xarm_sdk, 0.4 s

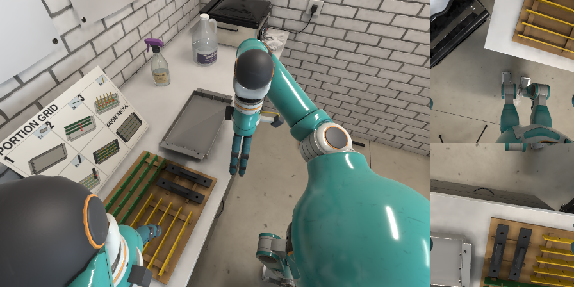R 326 -182 260, 0 0 -100, 0 100 0, 126, tips 0 -75 146, 12 74 147, -12 74 147. L 449 164 355, 0 0 -100, 0 -100 0, 126, tips 0 75 145, 12 -74 147, -12 -74 147. Base. Camera 341 185 730, 9 -61 -79, -99 -17 2
right.set_servo_cartesian([326.2, -182.2, 259.7, 179.9, -0.1, 179.9])
right.set_gripper_position(850)
right.move_thumb(0.0, -74.9, 145.6)
right.move_index(11.5, 73.6, 146.7)
right.move_middle(-11.5, 73.6, 146.7)
left.set_servo_cartesian([448.7, 163.9, 355.4, 180.0, 0.0, 0.0])
left.set_gripper_position(850)
left.move_thumb(0.0, 75.1, 145.4)
left.move_index(11.5, -74.1, 146.5)
left.move_middle(-11.5, -74.1, 146.5)
base.move(0.0, 0.0, 0.0)

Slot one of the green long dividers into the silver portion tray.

right.set_servo_cartesian([325.2, -180.9, 260.2, 180.0, 0.0, 179.9])
left.set_servo_cartesian([447.7, 165.3, 355.7, 180.0, 0.0, 0.0])
base.move(22.2, -20.1, 3.8)
